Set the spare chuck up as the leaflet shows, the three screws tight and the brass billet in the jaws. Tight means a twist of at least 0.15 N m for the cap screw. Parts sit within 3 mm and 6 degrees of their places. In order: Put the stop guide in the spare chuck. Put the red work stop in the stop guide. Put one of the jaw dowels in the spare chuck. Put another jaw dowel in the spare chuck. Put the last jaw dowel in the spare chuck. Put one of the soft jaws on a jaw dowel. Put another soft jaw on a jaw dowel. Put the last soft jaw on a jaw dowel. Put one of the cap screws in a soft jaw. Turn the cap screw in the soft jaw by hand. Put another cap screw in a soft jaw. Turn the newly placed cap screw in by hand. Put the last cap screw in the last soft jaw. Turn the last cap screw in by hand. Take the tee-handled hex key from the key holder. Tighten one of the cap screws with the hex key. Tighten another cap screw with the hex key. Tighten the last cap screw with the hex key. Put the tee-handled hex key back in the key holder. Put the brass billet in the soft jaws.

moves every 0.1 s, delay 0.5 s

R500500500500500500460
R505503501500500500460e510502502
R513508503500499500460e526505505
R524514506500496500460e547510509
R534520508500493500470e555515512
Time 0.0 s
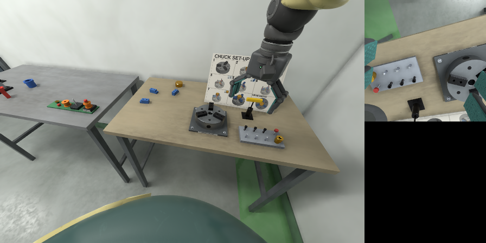C544 R556563340500600500428500569112e556452232 E544544

R540524509500490500500e548516513
R543526509500489500500
R544525509500488500500
R545525509500488500500
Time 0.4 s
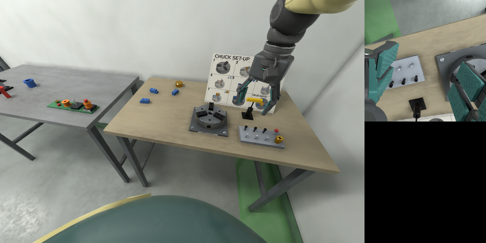C544 R562566341500600500426500567058e568455234 E544544

R546526510501488499500
R544527510501488499500
R543528510500488499500e535524512
R542530510500488499500e531524514
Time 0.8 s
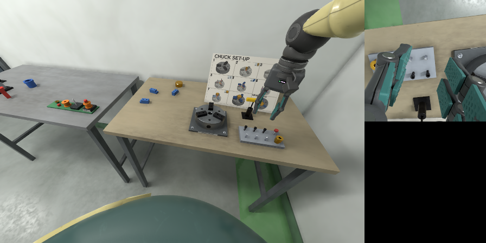C544 R580577345499600499416500555046e587462240 E544544

R539533510500488500500e523521516
R533535508501489500500e520521516
R524533506501491499500e517519513
R514528503e511515511
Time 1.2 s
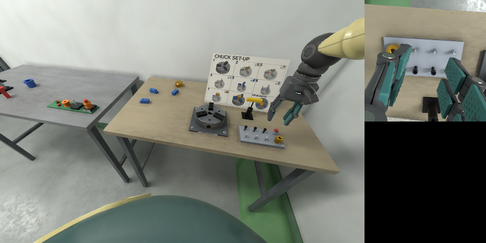C544 R600589349500600499408500539046e602471245 E544544

R506519502500498499500
R501510500
R499504500
hold
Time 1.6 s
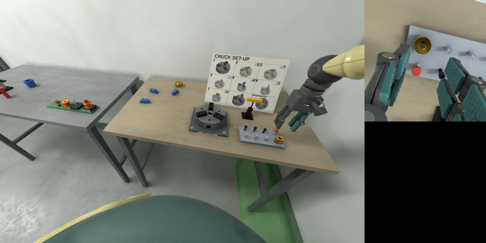C544 R614604352499600499403499523046e612481251 E544544

hold
hold
R497506499501500500494
R495512498
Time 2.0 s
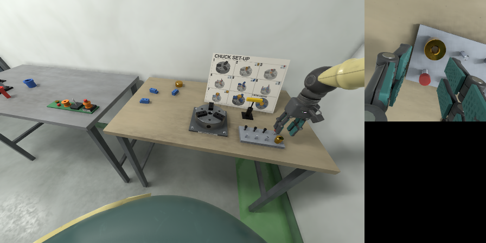C544 R616610353500600499402500522046e614484254 E544544

R496513498
R498510500
R499507500
R499504500
hold
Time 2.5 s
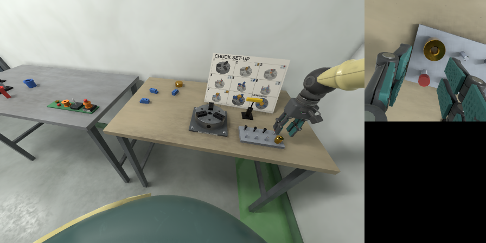C544 R615612353500600500402500522041e614484255 E544544

R500500500
R500500500500500500460
hold
hold
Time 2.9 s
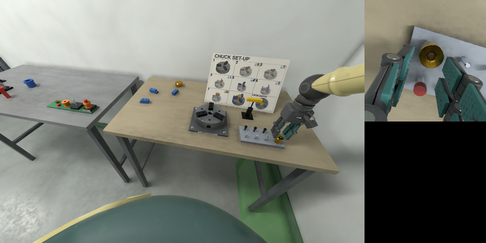C544 R614616352500600500402500522040e613485257 E544544

hold
R500498500
R500489500
R498478500
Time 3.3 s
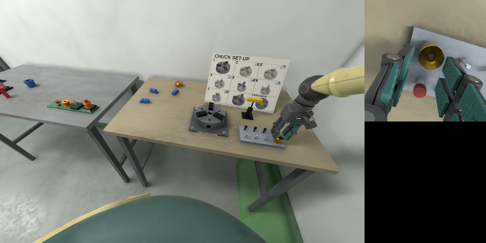C544 R614616352500600500402500522033e613485257 E544544

R494465502
R489459506e492487488
R477461513
R466469519
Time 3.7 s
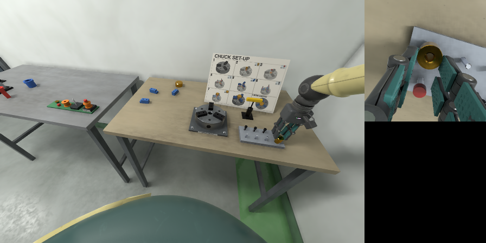C544 R614615352500600500402500522030e613485256 E544544

R458480523
R454489525
R453495526e476501524
R453497526e477503525
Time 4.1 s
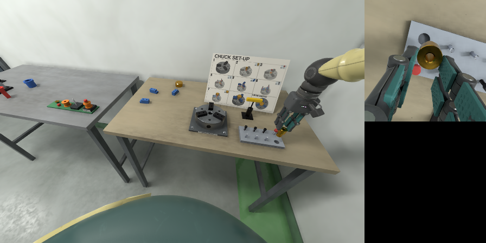C544 R609599355500600501402500522030e609479252 E544544

R453498526e475504525
R452499526e473505525
R452500526e472506525
R452500526e472507524
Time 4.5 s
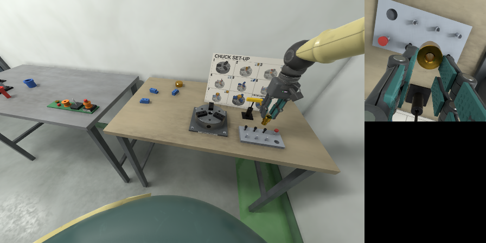C544 R590593366500600500402500522030e597477261 E544544

R453500525
R453501524
R454503524e482515524
R457505522e493520523
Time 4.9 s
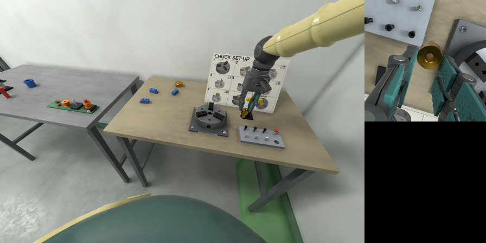C544 R569593377500600500402500522030e585479272 E544544

R471511516e502520520
R483516509e508518515
R493513504e508512509
R499508501
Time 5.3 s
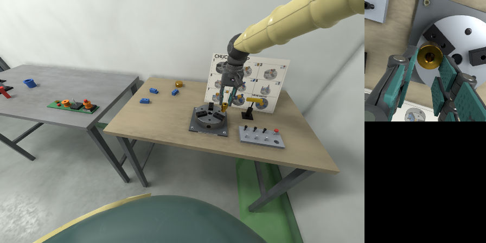C544 R549593388501600500402501522030e574484283 E544544

R501503500
hold
hold
R500502498
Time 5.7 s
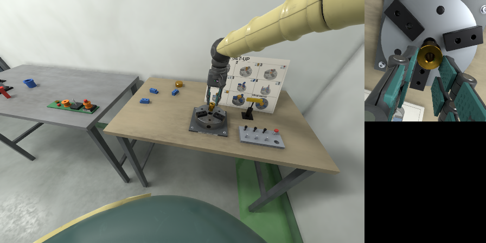C544 R539599393500600500402500522030e575492289 E544544

R500504497
R500504498
R500504499
R500504500
R499504500
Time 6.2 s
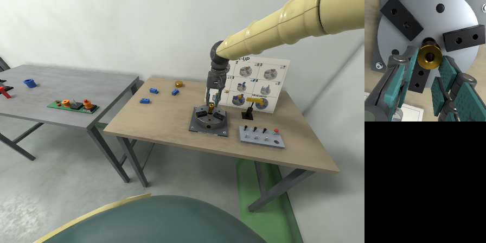C544 R540600393500600500402500522030e575492290 E544544

R499503500
R499504500
hold
hold
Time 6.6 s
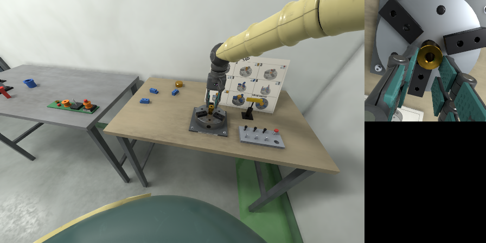C544 R540602393500600500402500522030e575493290 E544544

hold
R499504499
R499508499
R499508500
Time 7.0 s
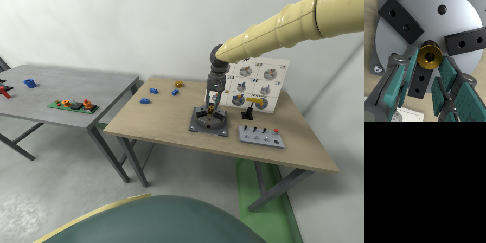C544 R540604393500600500402500522030e575493291 E544544

R500505500
R500503500
R500503500500500501515
R500502500500500501506
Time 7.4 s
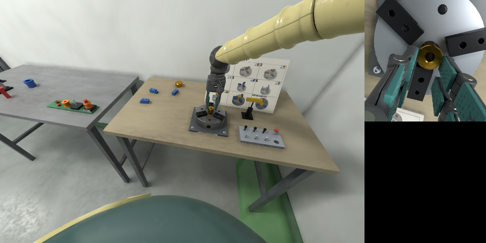C544 R540605393501600500402500522030e575494291 E544544

hold
R499502500500500500500
R499500500
R500492499
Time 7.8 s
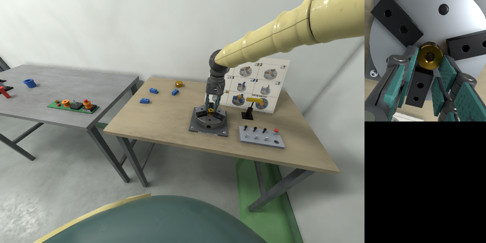C544 R540608393500600500402500521030e575495292 E544544

R505483498
R520482492e516491486
R536489487500499500500e527492482
R547496483500498500500e532493480
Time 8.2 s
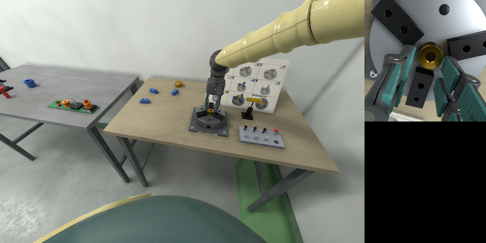C544 R540608393500600500402500521036e575495292 E544544

R550499481500498500496e533494479
R550500481500498500500e533496478
R550500482500498500500e532498479
R550501482499498500506e530499479
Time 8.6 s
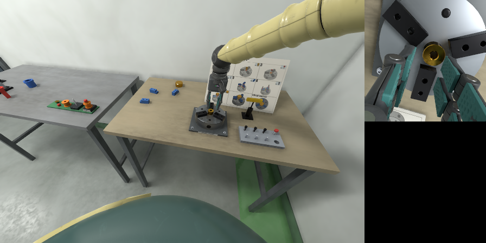C544 R546602390500600500402500521036e582491287 E544544

R550501481499498500500e529500479
R549501481500498499500e529501479
R549501483500498499500
R550503482
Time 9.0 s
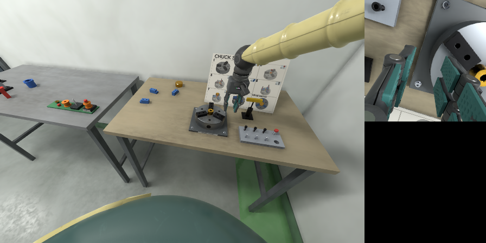C544 R567602382500600501402500518036e596489277 E544544

R550505482500498500500
R547508483500498500500e527508482
R541512485e524510486
R529517490499499499500e516510493
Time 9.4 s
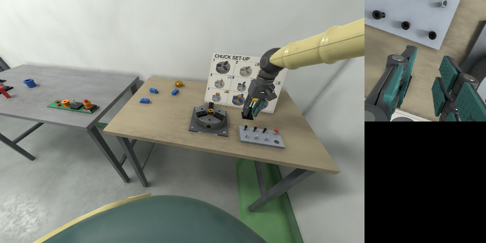C544 R589602374500600501401500515032e609490267 E544544

R516518494
R506513498
R502506499
R500502499
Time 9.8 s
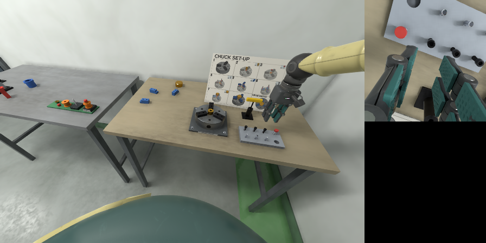C544 R610605367499600501401499512032e620493259 E544544

R499501500
hold
hold
R500505500501500500496
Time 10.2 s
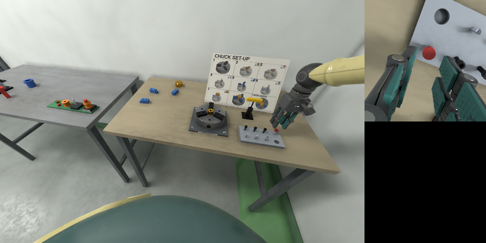C544 R616611364500600500401500511032e623495259 E544544

R499509500
R499509500
R499507500
R500505500
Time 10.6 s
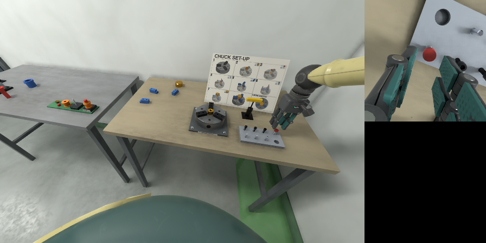C544 R616612364500600500401500512032e623495259 E544544

R500503500
hold
R499500500500500500472
hold
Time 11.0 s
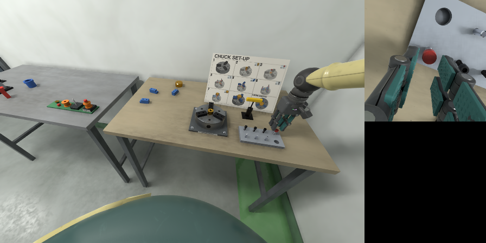C544 R616615364500600500401500512028e623496260 E544544

R500500500
hold
R500498500
R500491500
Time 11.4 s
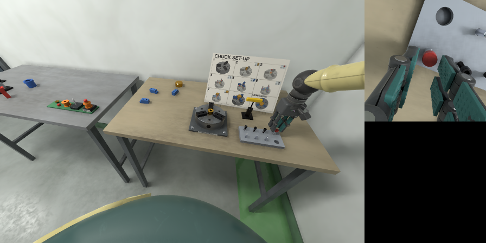C544 R616616364500600501401500512028e623497261 E544544

R499480500
R496468501e496489491
R491460504e493487492
R480461508499499500500e487486498
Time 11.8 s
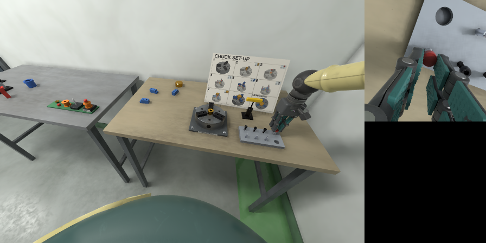C544 R616616364500600501401500512017e623497261 E544544

R468466512499498500500e481487504
R459477515500498500500e478489511
R454486516500498500500e477493516
R453493517500498500500e476496519
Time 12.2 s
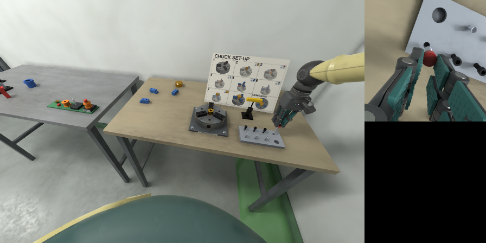C544 R614604365500600501401500512017e621492257 E544544

R451497518500498500500e475498521
R451499518500498500500
R452500517
R451500516500498501500
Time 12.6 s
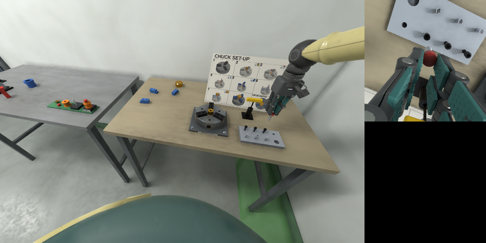C544 R598593371500600500400500509017e612487261 E544544

R451500516e476503520
R452500517501498500500e476505520
R452500518501498500500
R453501517
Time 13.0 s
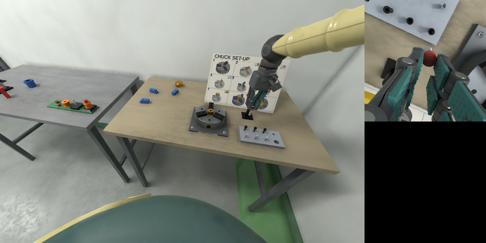C544 R577592379501600500400501506017e600487271 E544544

R455503515500499501500
R464505513
R474507509500499500500
R486507504
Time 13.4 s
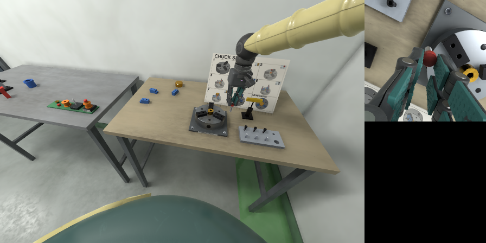C544 R556592386501600500400501503017e588488280 E544544

R495506501
R500503500
hold
hold
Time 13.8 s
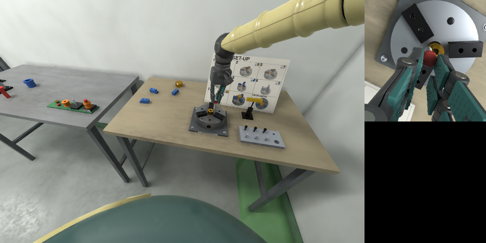C544 R540594392500600500400500502017e578491287 E544544

hold
R500501501
R500502501e504503501
R500503500
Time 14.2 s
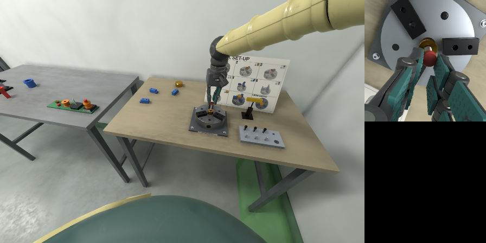C544 R539596392500600500400500502017e577491288 E544544

R500504500
R500505500
R499504500
R500504499
R500504499
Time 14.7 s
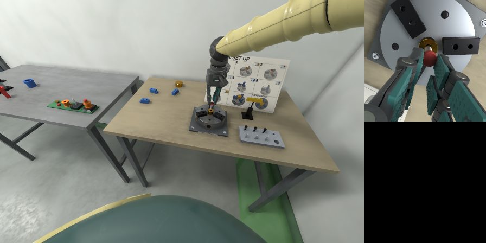C544 R539597392500600500400500502017e578492289 E544544

hold
hold
hold
R500506500
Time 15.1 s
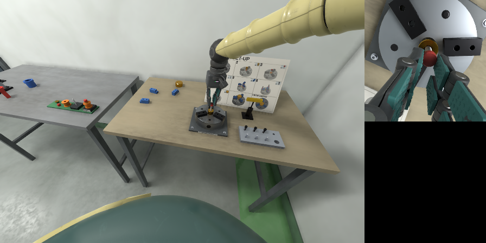C544 R539599392500600500400500502017e578493289 E544544

R500513500
R500515500
R500512500
R500508499
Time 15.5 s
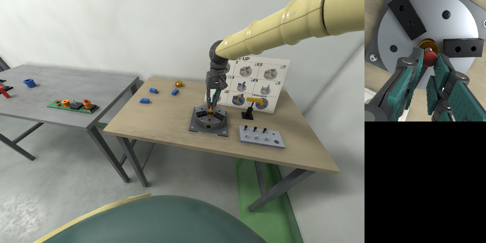C544 R539599392500600500400500502017e578493290 E544544

R500504500501500500514
R500502500500500500509
R500501500
hold
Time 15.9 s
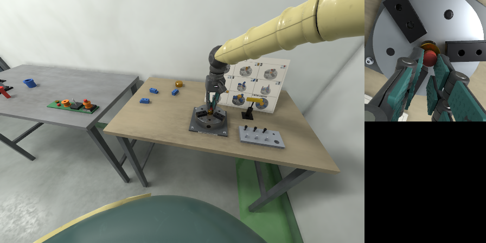C544 R539605392500600500400500502017e577495291 E544544

R500498500
R502492498
R506486495
R517486485500501500500
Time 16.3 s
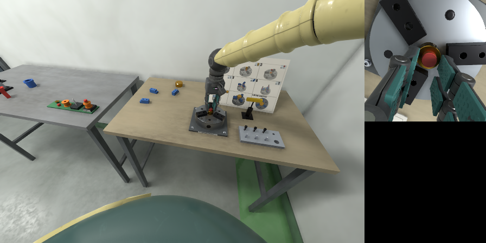C544 R539606392500600500400500502026e577495292 E544544

R528490476500502500496e524485477
R535495470500502501500
R539498469500502501500
R539499468500503500500
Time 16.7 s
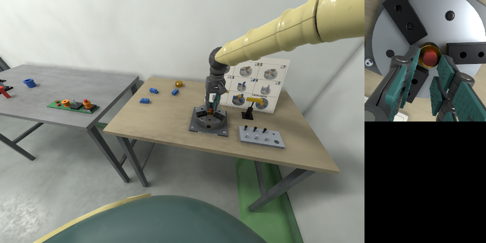C544 R540603391500600500400500502026e578493290 E544544

R538500468500503500500e525489471
R539504468499503500500e526492472
R539508469499503500500e524495475
R534516473499503499500e520498482
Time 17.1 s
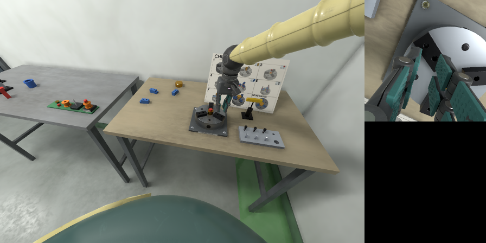C544 R554601380500600501400499505022e589487279 E544544

R526522478
R516524486499501500500
R508521493500501500500
R503514498
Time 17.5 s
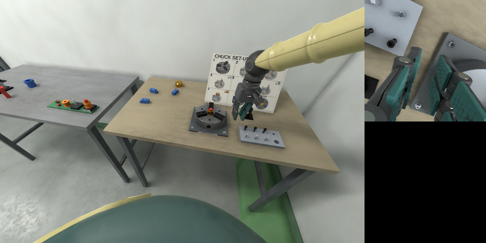C544 R571603366499600501400499509022e600483266 E544544

R500507500
R500503500
hold
hold
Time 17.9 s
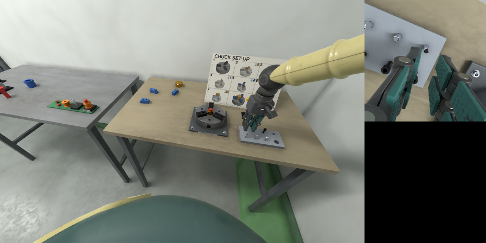C544 R579612359499600500401499511022e605484264 E544544

hold
hold
R499506500500500500496
R499512500
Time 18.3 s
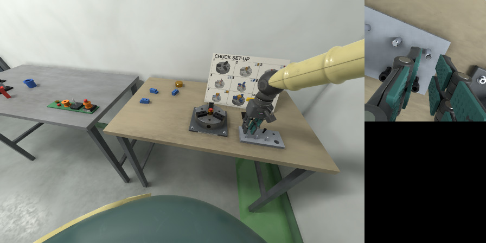C544 R579614359500600501401500512022e605485265 E544544

R500512501
R500509501
R499506500
R499503499
R500501500
hold
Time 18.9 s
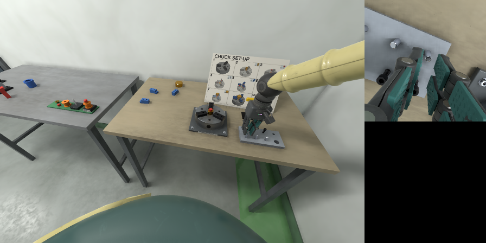C544 R579618359500600500401500512018e604486267 E544544

R500500500500500500482
hold
hold
hold
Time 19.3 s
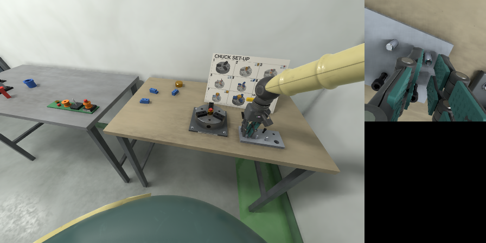C544 R579620359500600501401500512018e604487268 E544544

hold
hold
R500490500
R499479500e502493490
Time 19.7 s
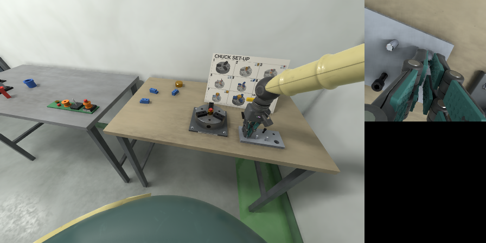C544 R579620359500600501401500512007e604487268 E544544

R497467502e501491487
R494460507500499500500e497490489
R486460516499498500500e491492497
R477465525499498500500e485497508
R471476533500497500500e480503519
R467485537e478507526
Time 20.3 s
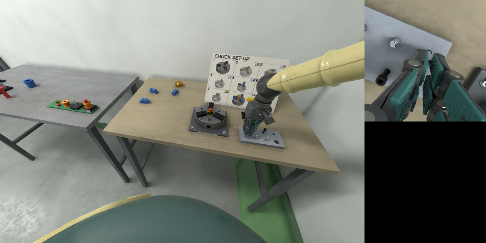C544 R579614359500600501401500512007e604484265 E544544

R465492539500498500500e476512532
R465498540500497500500e476516534
R465501540501497500500e475518533
R466502540501498500500e474519533
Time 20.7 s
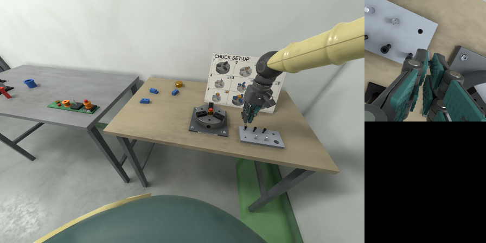C544 R572597367500600500400500509007e598482267 E544544

R466503538501498500500e474520531
R468505535501498500500
R477510525
R487513514
